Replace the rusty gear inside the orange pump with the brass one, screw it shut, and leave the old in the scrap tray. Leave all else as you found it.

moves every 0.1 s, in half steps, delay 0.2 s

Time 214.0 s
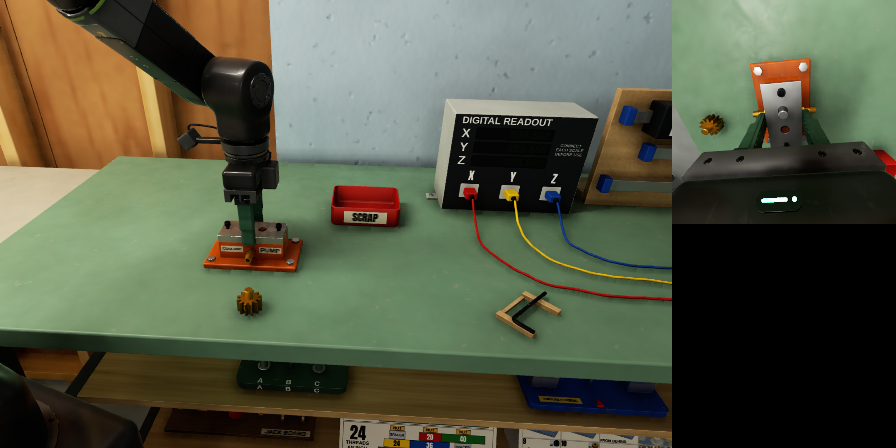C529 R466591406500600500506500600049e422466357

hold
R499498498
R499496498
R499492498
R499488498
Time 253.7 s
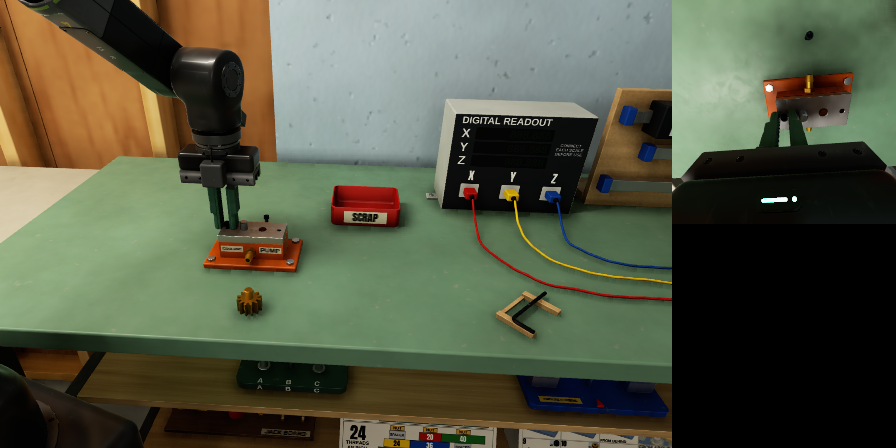C529 R455588406499600499600501494012e416464353

R499498498500500500497
hold
hold
hold
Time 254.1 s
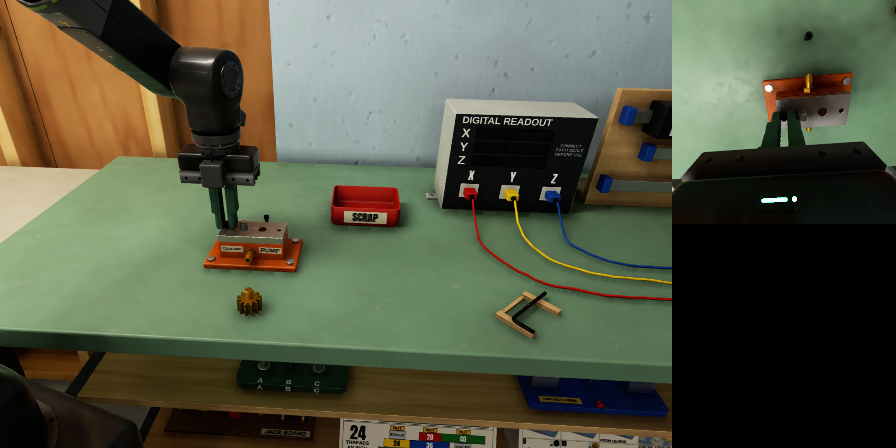C529 R455588406500600500600500494009e416464353

hold
hold
hold
hold
R499500498500490500500
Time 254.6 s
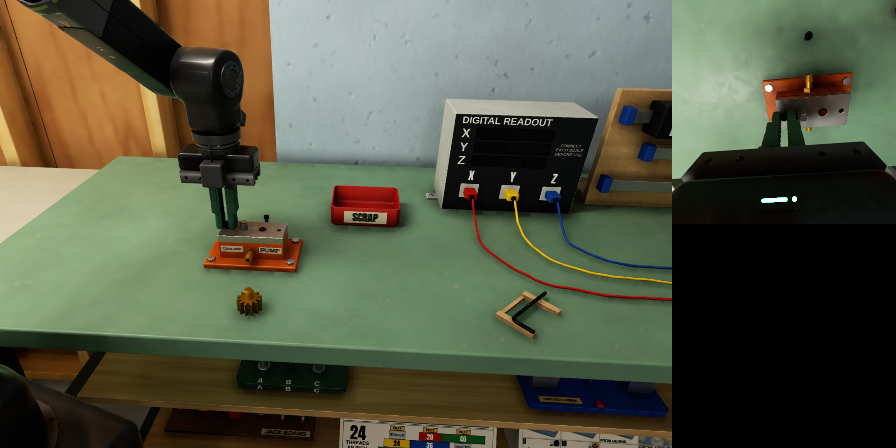C529 R455588406500600499600500494009e416464353

R499498498500474500500
R499498498500464500500
R499498498500460500500
R497498500500460500500
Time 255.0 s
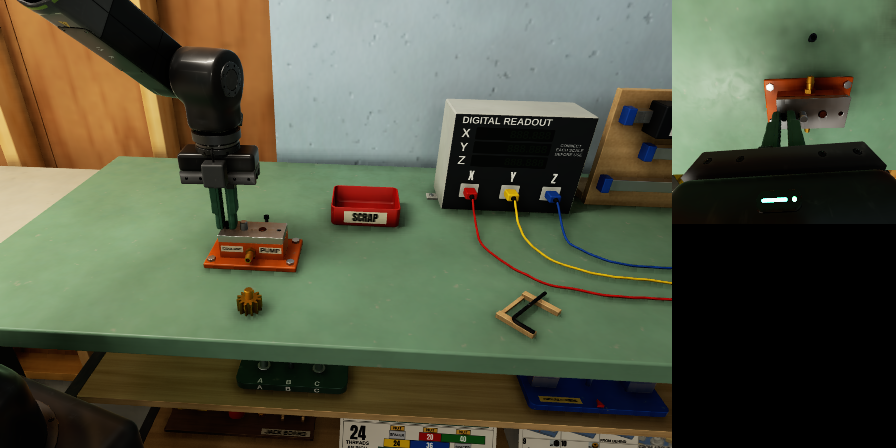C529 R455588406500600499600500503008e416464353

R497500500500460500500
R499500498500458500500
R499500498500458500500
R499498498500460500500
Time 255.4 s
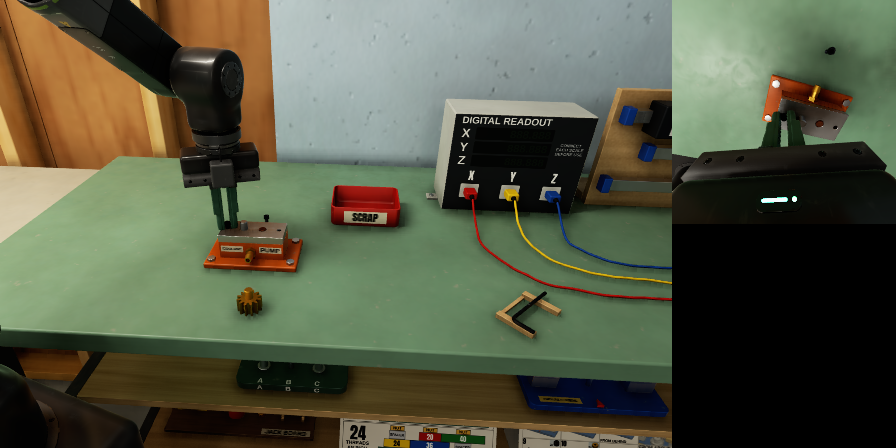C529 R456588406500600499595500532009e416464353

R499498498500460500500
R499498498500458500500
R499498498500458500500
R499498498500460500500
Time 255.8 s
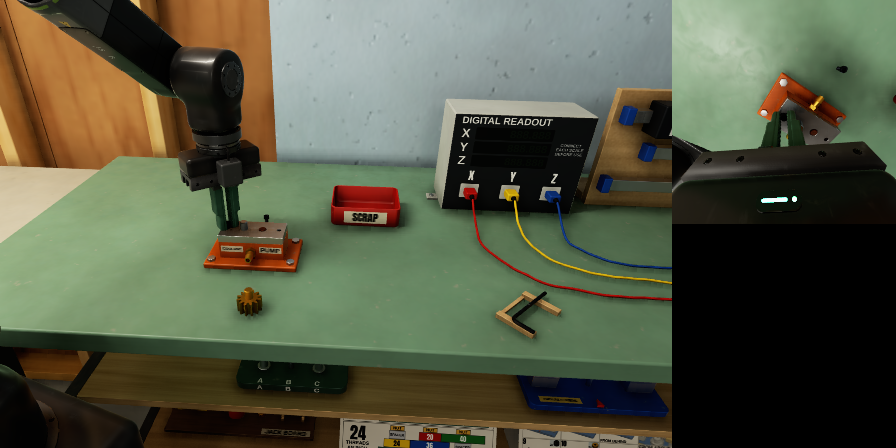C529 R456588406501600499580500560009e416464353

R499500498500462500500
R499500498500476500500
hold
hold
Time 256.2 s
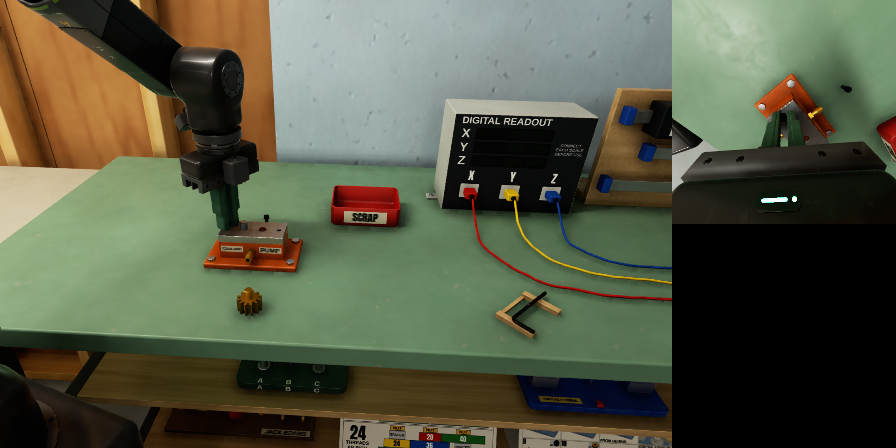C529 R456588406501600500558500581009e416464353

R499498498500492500500
R499498498500456500500
R497498500500416500500
R497498500500396500500
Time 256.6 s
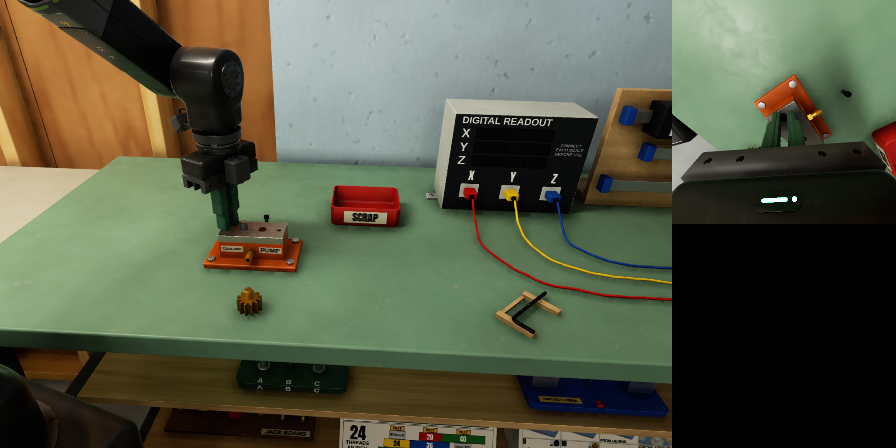C529 R456588406501600500553500585009e416464353

R499498498500392500500
R500498500500392500500
R500498500500400500500
R499500498500438500500
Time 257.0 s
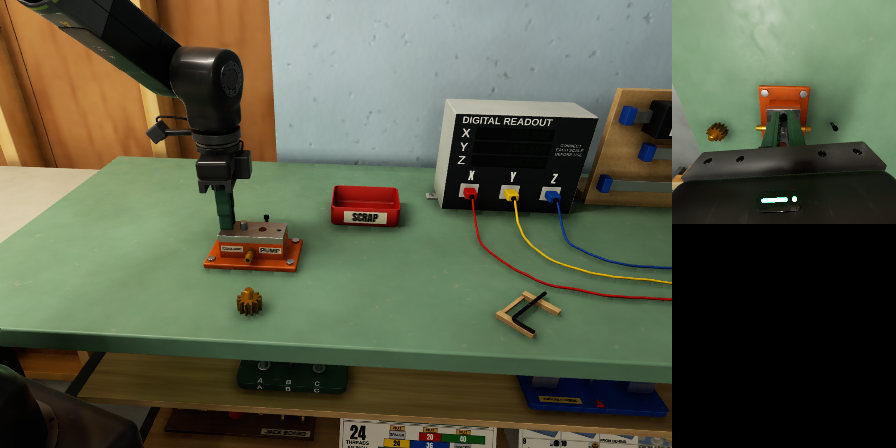C529 R456588407501600500485500599009e416464353

R499500498500478500500
hold
hold
R499496498
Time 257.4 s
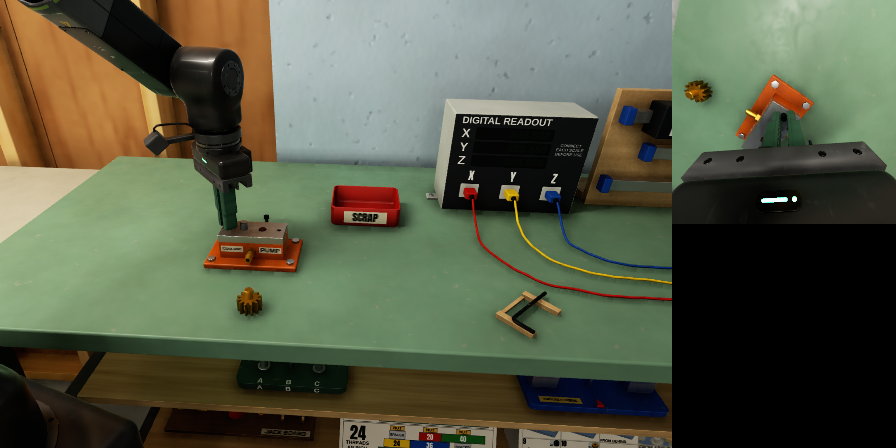C529 R456588407501600500441500580008e416464353

hold
hold
R499498498500500500508
hold
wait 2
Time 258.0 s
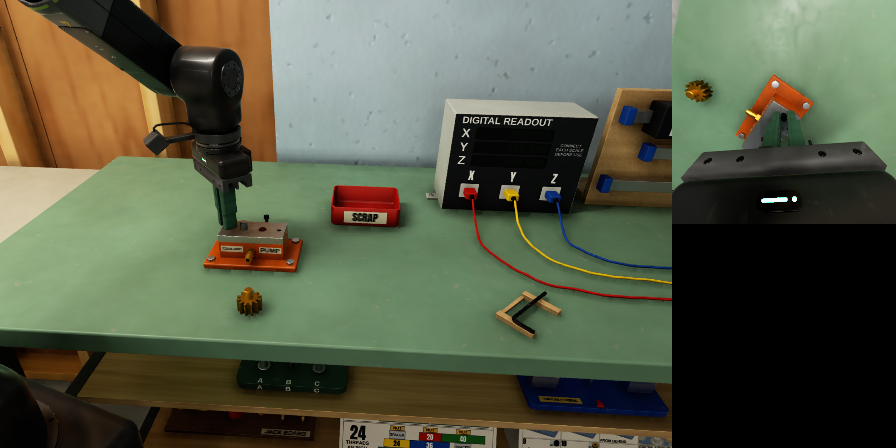C529 R456587407501600500441500581009e416464353

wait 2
R499500498500522500500
R499500498500570500500
R499500498500604500500
R499500498500616500500
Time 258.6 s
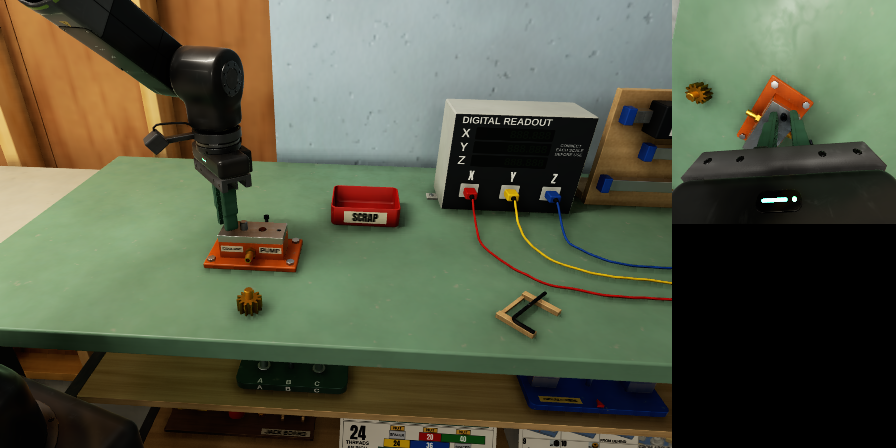C529 R456588407501600500446500584016e416464353

R499500498500618500500
R498498497500618500500
R499498498499618498500
R499500498499618498500
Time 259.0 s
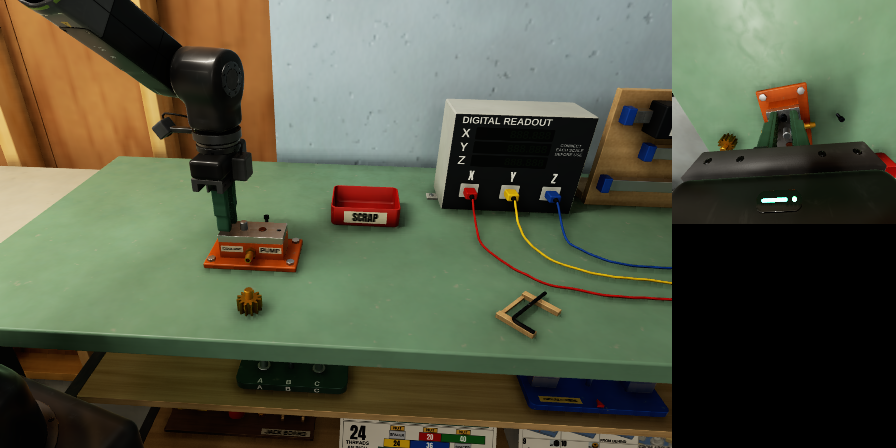C529 R456588406500600500527500596016e416464353

R499500498500618500500
R499498498500618500500
R500498500500618500500
R499500498502618499500
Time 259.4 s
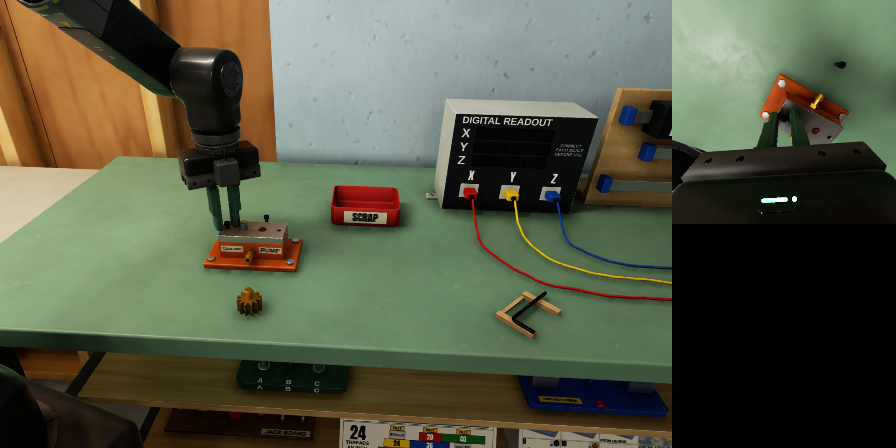C529 R455588406500600499592500539016e416464353

R500500497500620500500
R499498498500618500500
R500500500500596500500
R499500498500548500500
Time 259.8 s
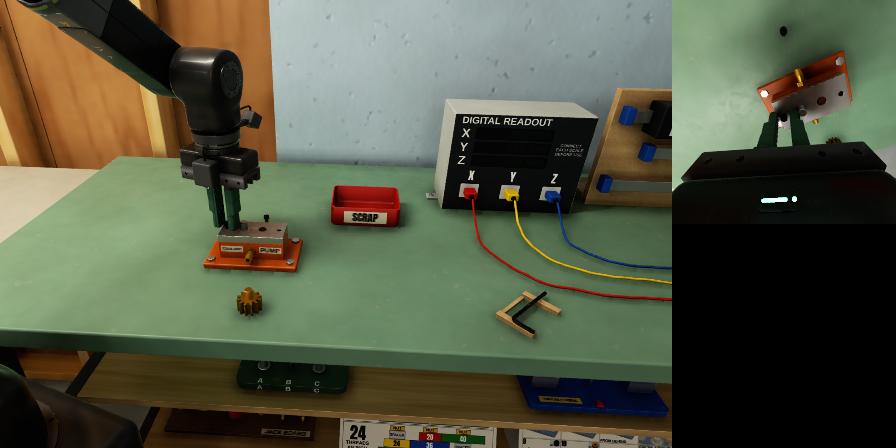C529 R455588406500600499588500452016e416464353

R499500498500514500500
R499498498
hold
hold
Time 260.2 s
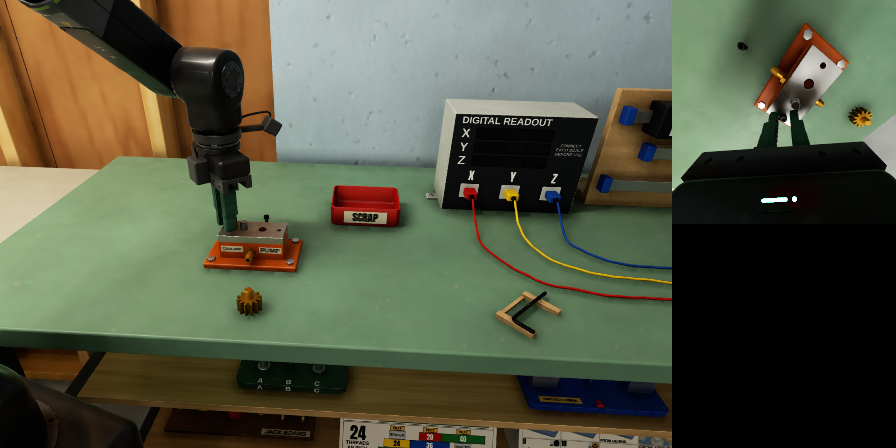C529 R455588406499600499559500419016e416464353

hold
R499500498500498500497
hold
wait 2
R500498500500500500497
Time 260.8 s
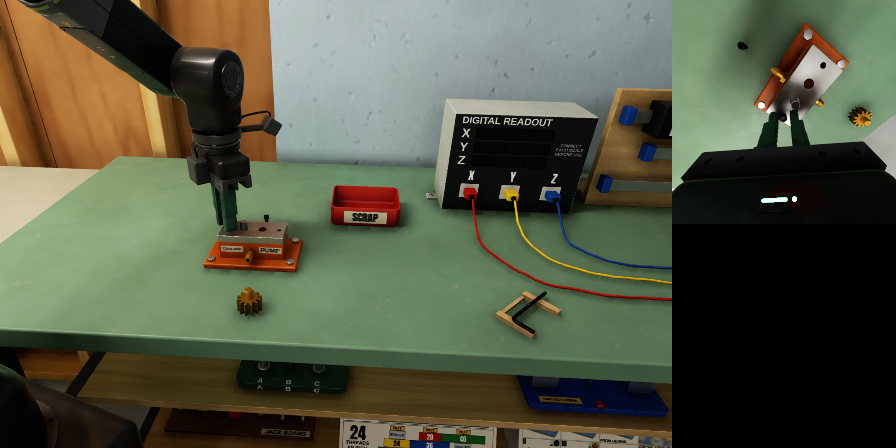C529 R455588406499600499560500420016e416464353

hold
R499500498500500500497
hold
hold
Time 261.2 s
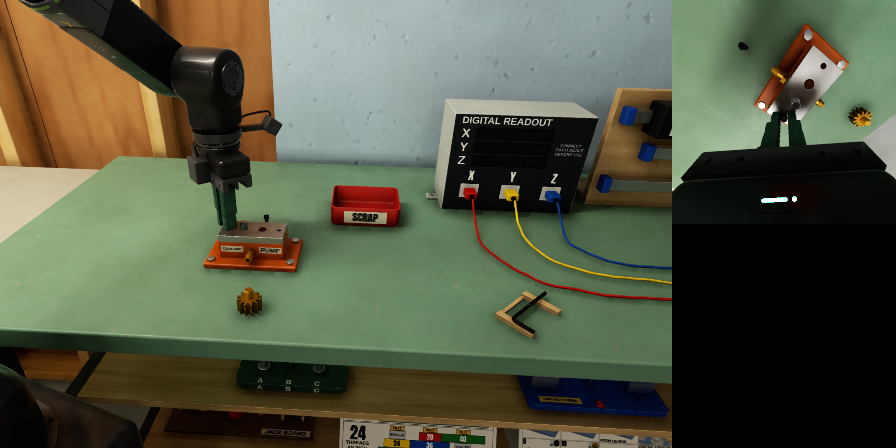C529 R455588406499600499560500420010e416464353

hold
hold
R500500497
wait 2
R499498498500496500500
R499498498500458500500
R499500498500416500500
R499500498500394500500
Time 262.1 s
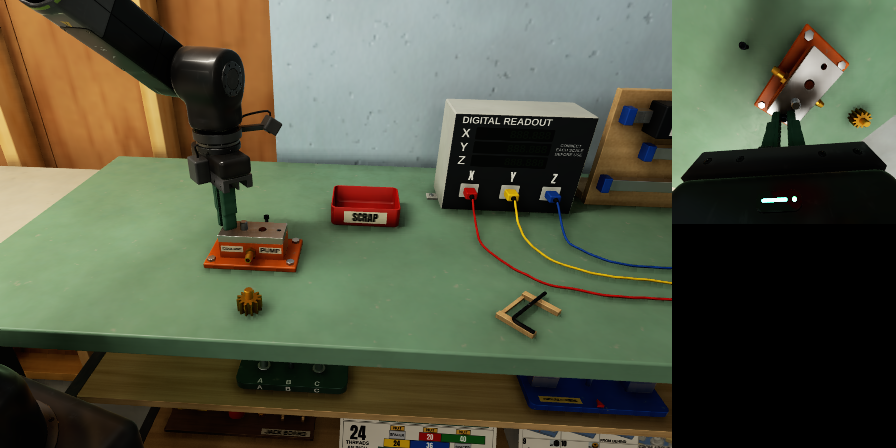C529 R455588406499600499564500423009e416464353

R499498498500390500500
R499498498500390500500
R499498498500390500500
R499500498500390500500
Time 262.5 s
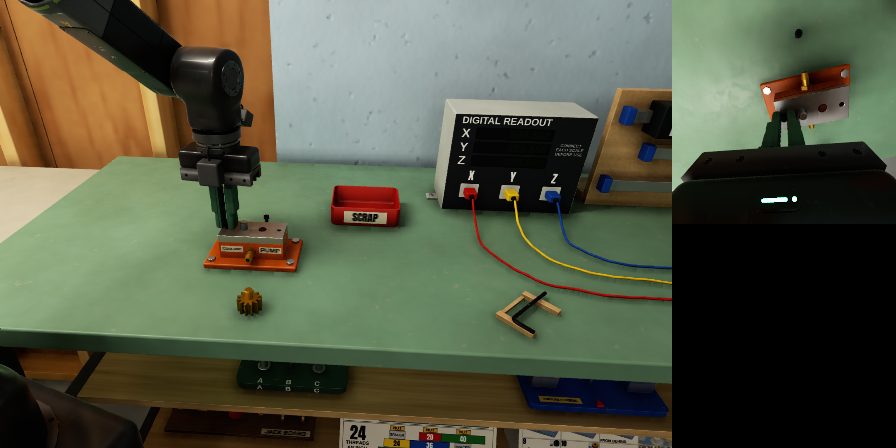C529 R455588406500600499600500491009e416464353

R499500498500390500500
R499498498500390500500
R499498498500390500500
R499498498500390500500
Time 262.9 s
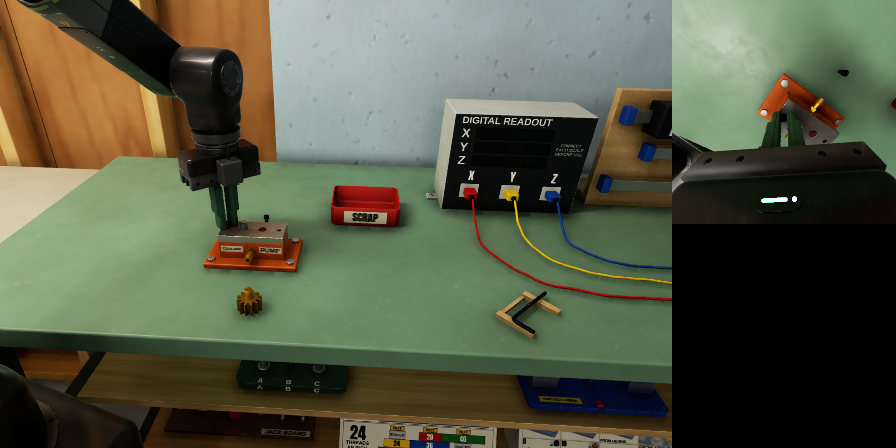C529 R456588406501600499573500568009e416464353

R499498498500390500500
R499498498500390500500
R500500497500390500500
R500500497500394500500
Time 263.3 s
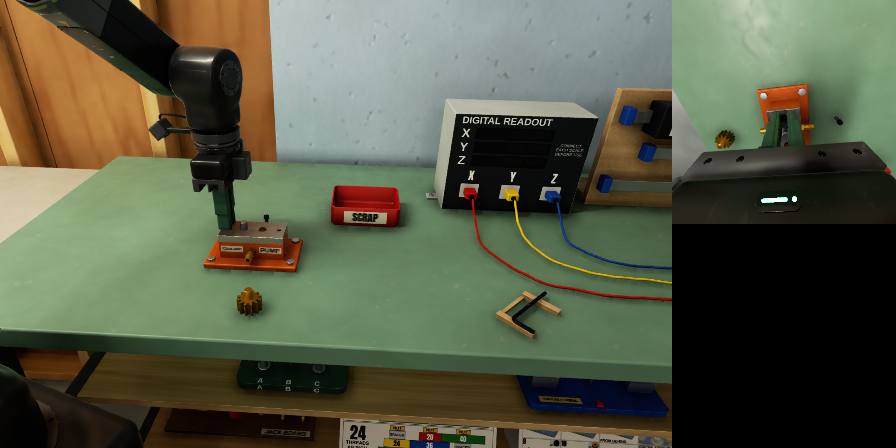C529 R456587406501600500499500600009e416464353

R499498498500432500500
R498498497500476500500
R499498498500496500500
hold
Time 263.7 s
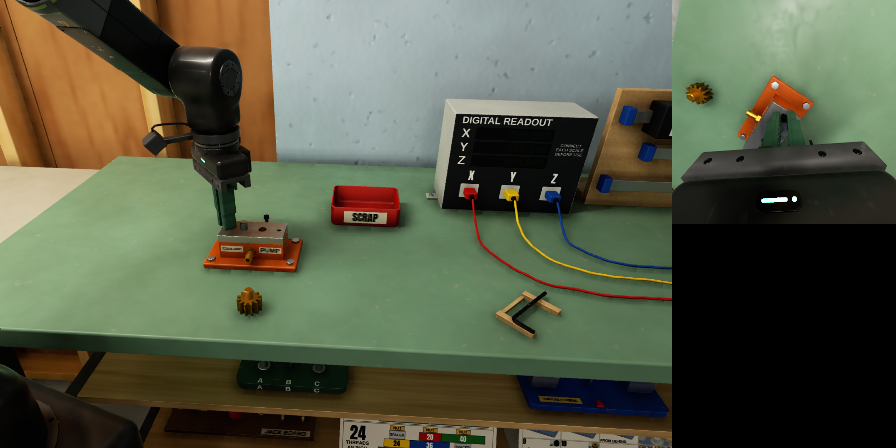C529 R455587407501600500441500581009e416464353

R499498498500500500500
hold
R499496498
hold
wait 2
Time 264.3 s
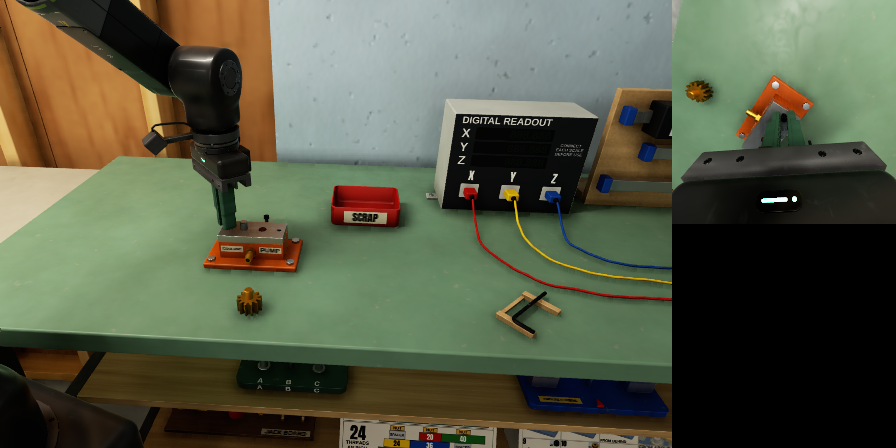C529 R455587407501600500440500580009e416464353

hold
hold
R499498498
R499496498
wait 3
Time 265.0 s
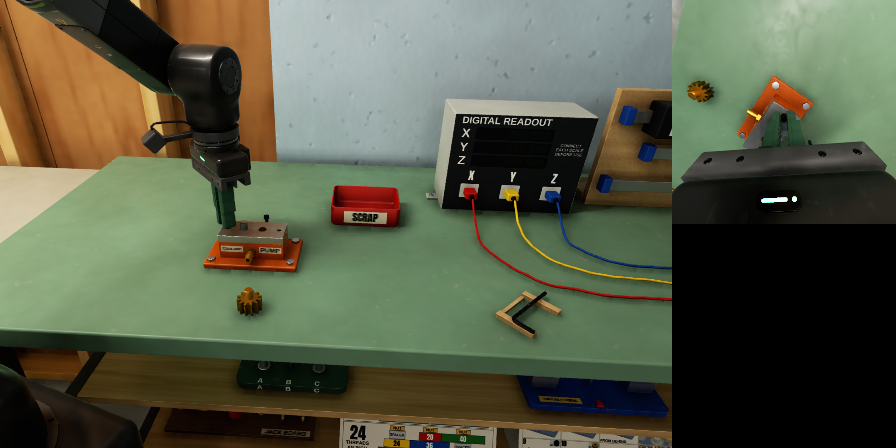C529 R455587406501600500440500580009e415464352

R500496497
hold
hold
hold
hold
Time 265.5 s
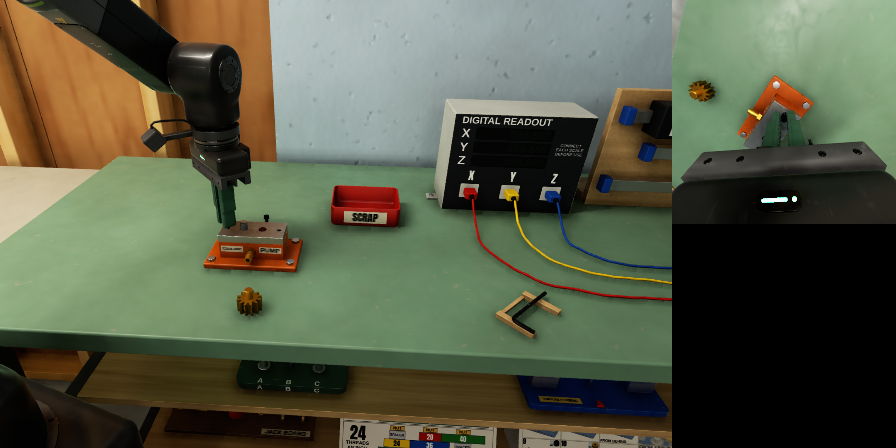C529 R455586406501600500441500580009e415464352

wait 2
R500498500500500500497
R500496500500500500505
R499494498
R499490498
R498488501
R498488501
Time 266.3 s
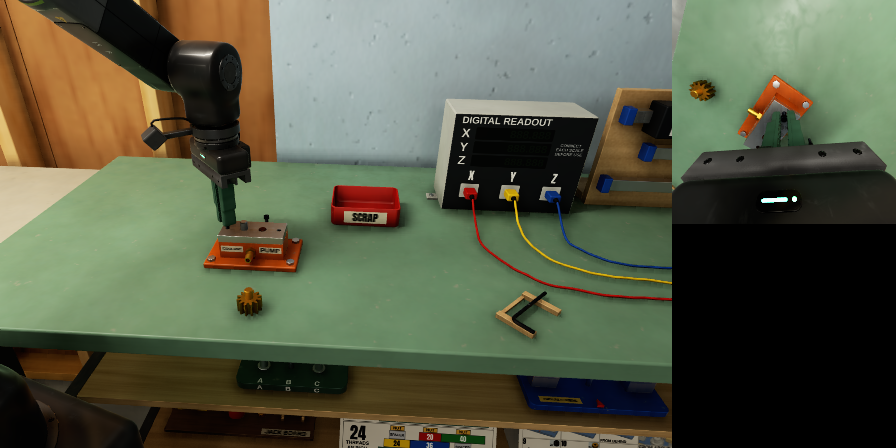C529 R455585406501600500441500580008e415464352

R499490498
R499492498
hold
hold
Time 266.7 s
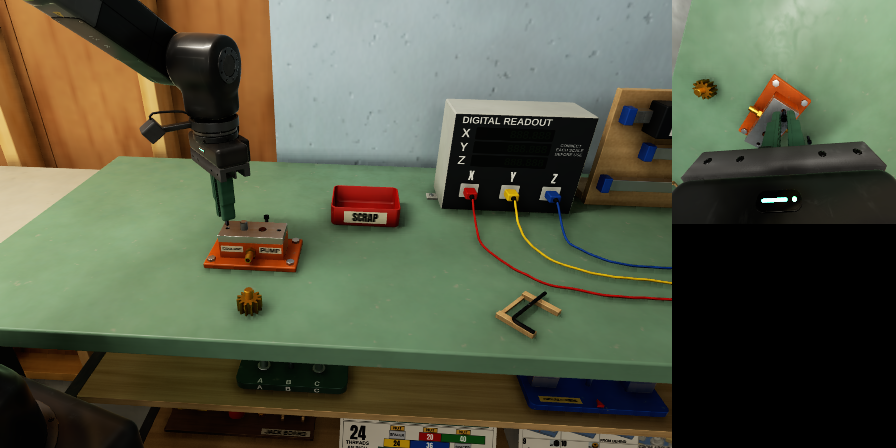C529 R455583407501600500440500580008e414463350

hold
R499496506500506500500
R498492514500514500500
R498494524501520502500
R496498532501522502500
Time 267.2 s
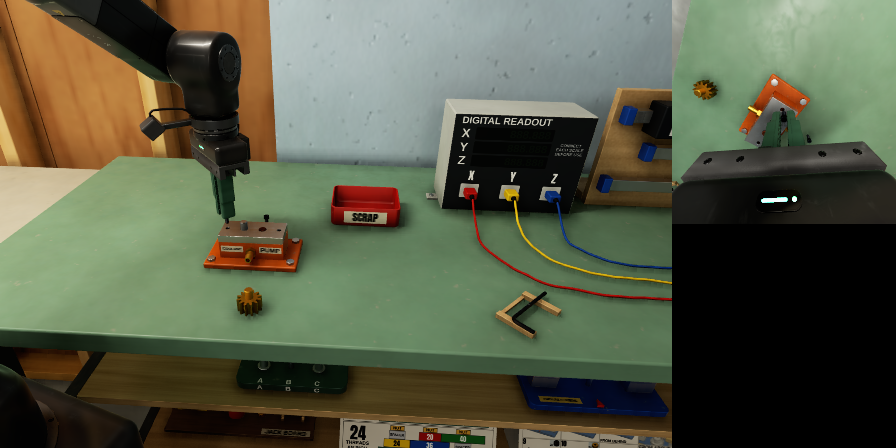C529 R455582408501600500443501582008e414463350

R497502540500524500500
R494504544500526500500
R494508544502526499500
R493510542502524499500
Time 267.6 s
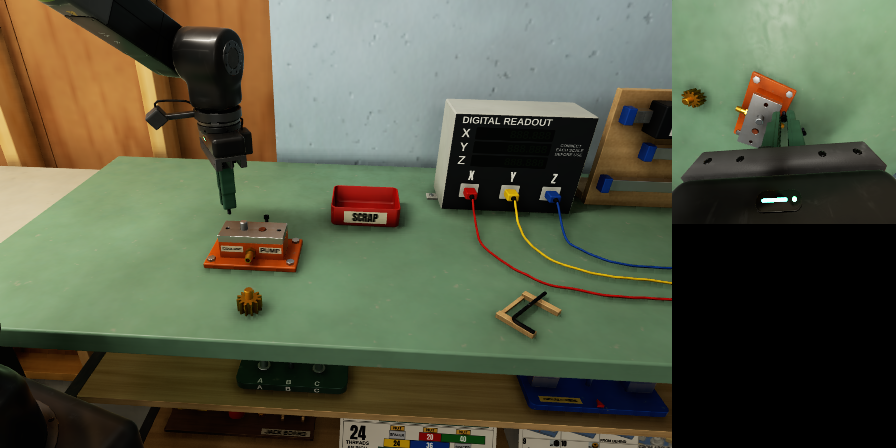C529 R455582415501600500459500591008e415464354

R495510541501524502500
R497512540501524502500
R497522534500522500500
R497528527500522500500
